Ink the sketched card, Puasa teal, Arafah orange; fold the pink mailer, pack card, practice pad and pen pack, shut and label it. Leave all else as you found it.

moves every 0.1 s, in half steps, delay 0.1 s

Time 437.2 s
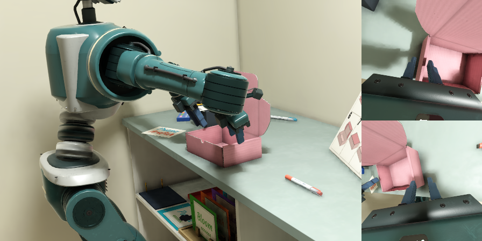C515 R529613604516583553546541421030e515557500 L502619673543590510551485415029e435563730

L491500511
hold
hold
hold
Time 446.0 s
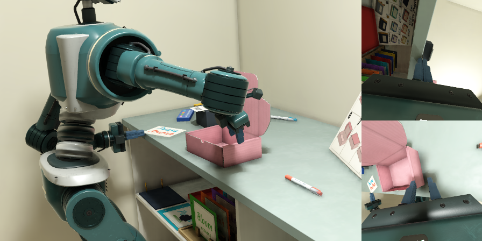C515 R529613604516583553546541421030e515557500 L447638728594499535499400500000e373612641

L497468500
L497464500
L500476500
hold
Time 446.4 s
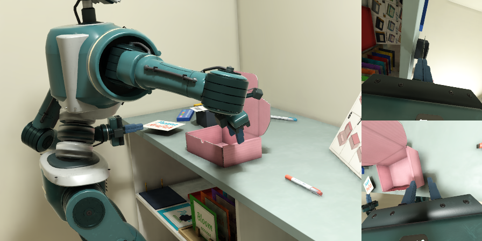C515 R529613604516583553546541421030e515557500 L447632728594499535499400500000e370610640

hold
L500500500
L500498500
R500490500e501488501 L500490500e496488504
R500474500e501472501 L500474500e496472504
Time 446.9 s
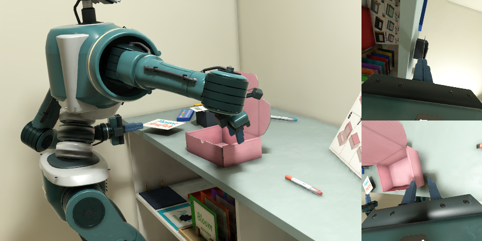C515 R529612604516583553546541421030e515556500 L447631728594499535499400500000e369609641

R500460500e500460500 L500460500e499462501
R500452500e500458500 L500452500e497458500
R500452500e500458500 L499452499e497458500
R500456500e500460500 L499458499e499460501
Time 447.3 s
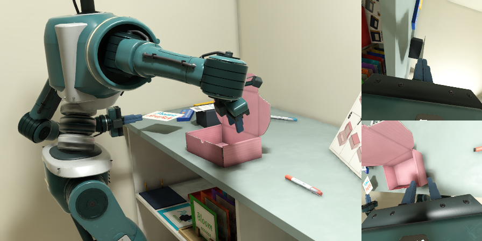C515 R529602604516583553546541421030e515547500 L447621728594499535499400500000e369601641

R500462500e500462500 L500462500e501462501
R500470500e500464500 L500468500e504464502
R500484500e501474501 L500482500e507474502
R500496500
